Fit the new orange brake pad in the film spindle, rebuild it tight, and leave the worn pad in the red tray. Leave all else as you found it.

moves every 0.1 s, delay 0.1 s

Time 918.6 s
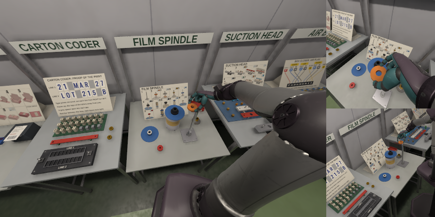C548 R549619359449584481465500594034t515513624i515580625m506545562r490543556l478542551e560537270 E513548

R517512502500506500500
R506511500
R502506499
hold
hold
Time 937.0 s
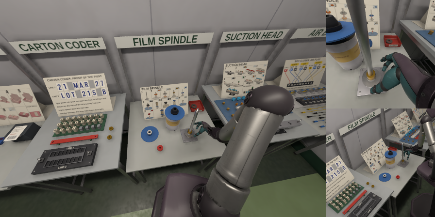C548 R565685358448584514526501597084t515491624i521603625m505578623r490540566l479539560e576559304 E513548

Rm501518500
Rt500499500
hold
hold
hold
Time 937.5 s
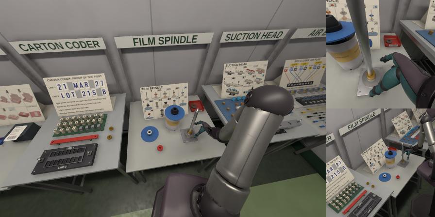C548 R565685358448584514526501597096t515488623i523601626m506606625r490540566l479539560e576559304 E513548

R504496494499501503500t500505502i500497500m500494500
R507492489497503506500t500511502i500491500m500488500
R512487482494505511500t500512501m500488500
R514483478491507514500t500511500m500488500
R514482477489509515500i500494499m500488500
R511482478487510516500i500491500m500488500
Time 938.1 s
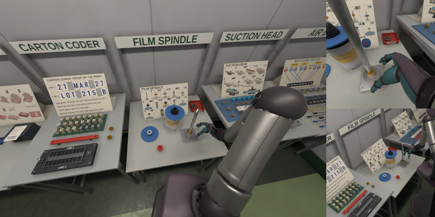C548 R568681353439578512531510595078t515500626i523592626m506593625r490540566l479539560e579556298 E513548

R508482480487511516500t500503499i500490500m500488500
R506482483487512515500t500510500i500490500m500488500
R504483485487513514500t500511500i500489500m500488500
R501484487488513514500t500509500i500488500m500488500
R500485488488513514500t500509500i500488500m500495500
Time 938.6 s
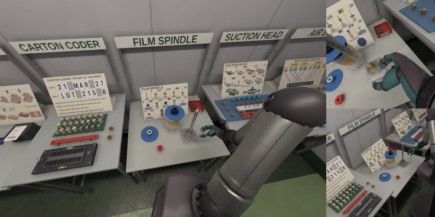C548 R571673344424564510542536583049t515511625i523577626m506574626r490540566l479539560e577550291 E513548

R499485489488513514500t500510500i500493500m500495500
R497485491488514514500t500511500i500496500
R496486492488514514500t500503499i500497499m500497499
R495486493489514514500t501512497i500492498m500493498r500500498l500501498
R494487493489514515500t500504499i500498499m500498499r500501500l500500499
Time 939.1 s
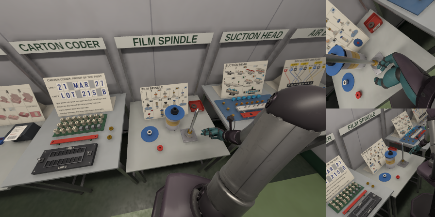C548 R570665340414549517547560565026t515524625i523566626m506565625r490540566l479539560e573546286 E513548

R493488494489514515500t501511498i500496499m500496499r500500498l500500498
R492489495490513515500t499499501i500504501m500504501r500500501l500500501
R492489496490514515500
R491490497491514516500
R489491498491514516500
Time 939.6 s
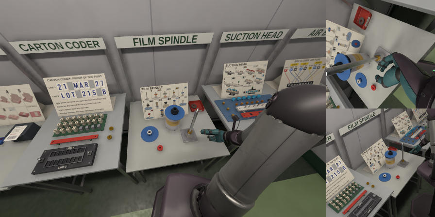C548 R567659339410532530543579543018t515530624i523564625m506564625r490540565l479539559e570544284 E513548

R488492499492513517500
R487493500493513517500
R486495502494514517500
R485497504495514517500
R483499505496514517500
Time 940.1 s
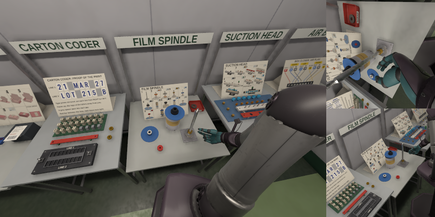C548 R561656339413513547527593524021t515529624i523565625m506565625r490540566l479539560e569543283 E513548

R481501507497514518500
R480503509498515518500
R478505512499515517500
R476508514500516517500
R474510517502516516500
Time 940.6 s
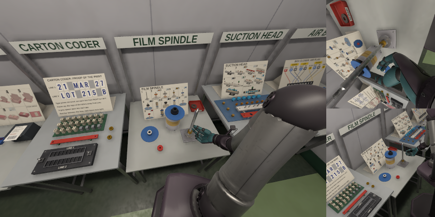C548 R553655344425493565505599516021t515529624i523565625m506565625r490540566l479539560e573547288 E513548

R473512519504516516500e511528537
R472514522505516514500
R472515523505515513500
R476512522504511509500
R482508518502507505500
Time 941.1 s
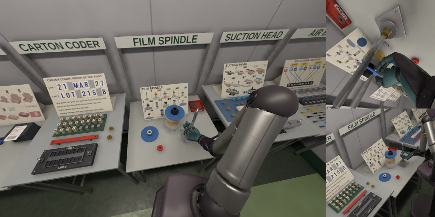C548 R542660354446473580486596523021t515529624i523565625m506565625r490540566l479539560e577559304 E513548

R490503511
hold
hold
hold
R496500506
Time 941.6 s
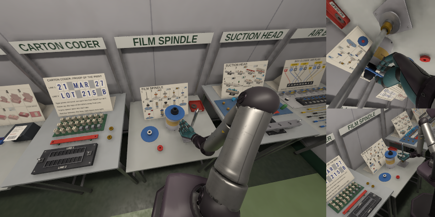C548 R537662360453470583484595525021t515529624i523565625m506565625r490540566l479539560e576564309 E513548

R491500513501500500500
R487499520
R486499523
R488499519
R491500514
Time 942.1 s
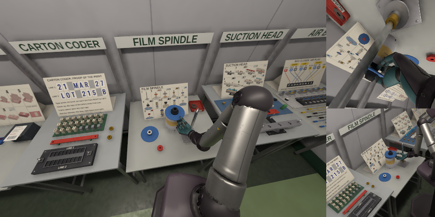C548 R533662367453469582484595526021t515529624i523565625m506565625r490540566l479539560e573565311 E513548

hold
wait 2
Rm501504502
Rm501505502
Rt500504500i500495500m501499502
Rm500498501
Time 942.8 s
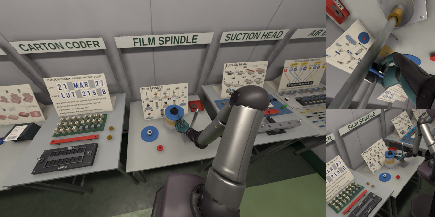C548 R531663370453470583484595526020t515529624i523565625m506563624r490540566l479539560e572565312 E513548

Rt500504500i500495500m500497501
Rt500504500i500495500m500495500
Ri500495500
Rt500503500i500494500m500495500
R500499499t500504500i500494500m500495500
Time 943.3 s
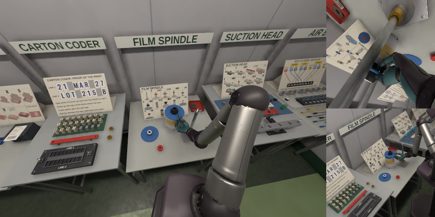C548 R531662370453469583484595526007t515535624i523556626m507556625r490540566l479539560e572565312 E513548

Rt500504500i500495500m500495500
Rt500502499i500498499m500500499
Rt501506498i499497498m499498498r500500499l500500499
Rt501510496i499496497m499497497r500500497l501500497
Rt501509497
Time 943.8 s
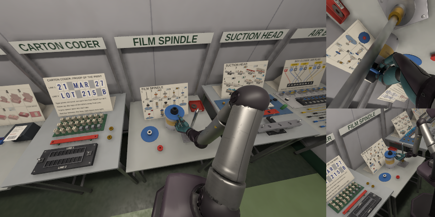C548 R531662370453469583484595526002t515536624i524553625m506554625r490540565l479539559e572565312 E513548

Rt501509497i499495498m500496498r500500497
Rm500496499r500500497l501500498
Rl500500498
Rr500500497l500500498
Rr500500497l500500498
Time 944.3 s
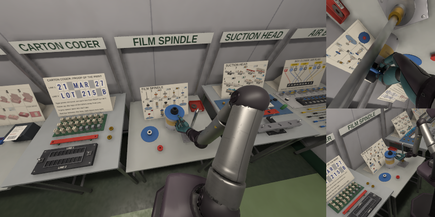C548 R531662370453469583484595526001t515537624i524553625m506553625r490540561l479539555e572565312 E513548

hold
R501498499r500501498l500501498
R501490499
R501480499
R501465497i498494498r499501499l500501499
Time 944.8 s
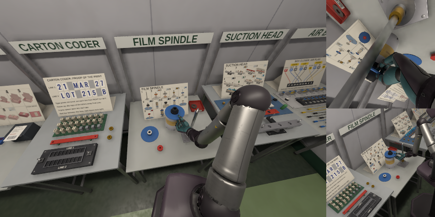C548 R531661370453470583484595526001t515537624i524553625m506553625r491541558l479540552e571564311 E513548

R502454494
R504445490501499501500
R506441487501498501500r500501499l500501499
R508440483501497501500
R512441481501497500500
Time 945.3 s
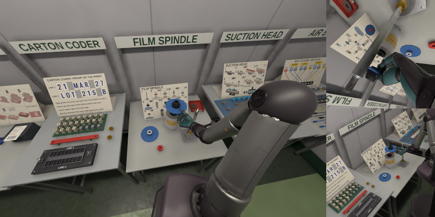C548 R533639366452469582483595526001t515537624i523553625m506553625r490542557l478542551e566547291 E513548

R517443478501497500500
R523447477
R531456476501498501500
R538467476
R547481477
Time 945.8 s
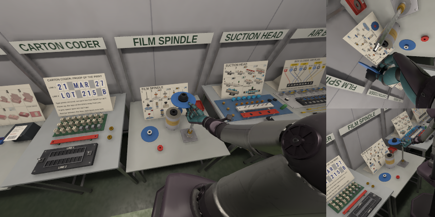C548 R542616357449469580482595525001t515537624i523553625m506553625r490542556l478542551e553535260 E513548

R552494480501498501500
R549509485
R541520490502497501500
R527524494
R514522497
